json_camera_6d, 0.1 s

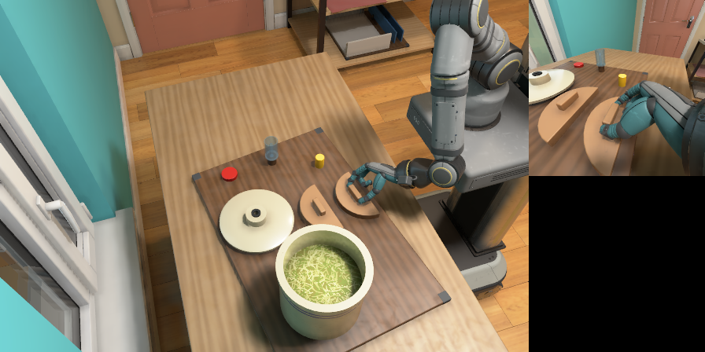R 220 38 1106, -60 69 41, -41 -71 58, 26, tips 13 13 105, 13 66 105, 5 37 61. Base. Camera 1742, -5 -62 -78
{"arm": {"position": [0.220, 0.038, 1.106], "rotation": [-0.689, -0.173, -0.704, -0.411, -0.706, 0.576], "gripper": 0.026, "thumb": [0.013, 0.013, 0.105], "index": [0.013, 0.066, 0.105], "middle": [0.005, 0.037, 0.061]}, "base": [0.000, 0.000, 0.000]}

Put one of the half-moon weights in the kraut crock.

{"arm": {"position": [0.220, 0.034, 1.101], "rotation": [-0.688, -0.174, -0.704, -0.412, -0.706, 0.577], "gripper": 0.011, "thumb": [0.014, 0.025, 0.103], "index": [0.014, 0.051, 0.103], "middle": [0.005, 0.037, 0.059]}, "base": [0.000, 0.000, 0.000]}
